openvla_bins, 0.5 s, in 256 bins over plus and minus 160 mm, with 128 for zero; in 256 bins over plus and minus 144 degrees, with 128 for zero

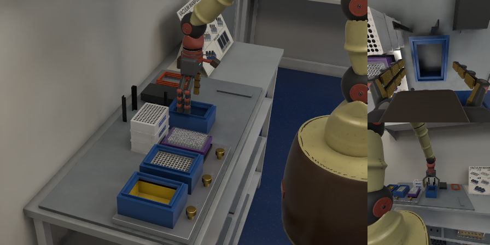R 22 -67 1591, -3 85 52, 32 -49 81, 130. Base. Camera 1752, 3 -85 -53

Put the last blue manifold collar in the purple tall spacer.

128 129 134 128 128 128 251 128 128 128
